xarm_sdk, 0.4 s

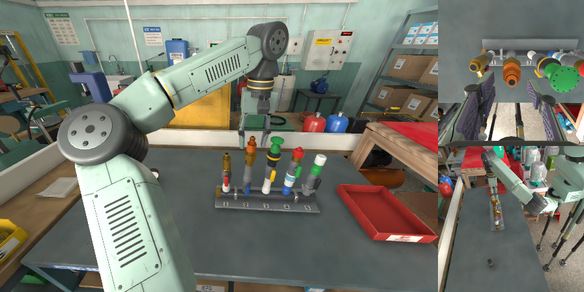R 656 -92 274, 0 0 -100, -4 -100 0, 52. Base. Camera 245 1 516, 84 1 -54, 2 -100 0
arm.set_servo_cartesian([655.6, -92.4, 274.0, -180.0, 0.3, -2.5])
arm.set_gripper_position(367)
base.move(0.0, 0.0, 0.0)

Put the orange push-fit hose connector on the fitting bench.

arm.set_servo_cartesian([669.1, -93.2, 255.6, -180.1, -0.1, -2.6])
base.move(-0.1, 0.1, 0.0)
